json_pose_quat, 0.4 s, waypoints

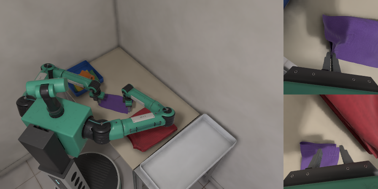R 495 -230 48, 0 0 -100, -93 -38 0, 52. L 466 17 40, 7 1 -100, 10 -100 -1, 4. Base. Camera -449 -680 1543, 58 21 -79, 34 -94 0
{"right": {"position": [0.495, -0.230, 0.048], "rotation": [0.001, 0.830, -0.557, -0.001], "gripper": 0.052}, "left": {"position": [0.466, 0.017, 0.040], "rotation": [0.006, -0.998, -0.048, -0.033], "gripper": 0.004}, "base": [0.000, 0.000, 0.000]}

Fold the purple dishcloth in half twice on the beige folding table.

{"right": {"position": [0.496, -0.226, 0.042], "rotation": [-0.002, 0.830, -0.557, 0.001], "gripper": 0.058}, "left": {"rotation": [0.005, -0.998, -0.048, -0.033], "gripper": 0.006}}
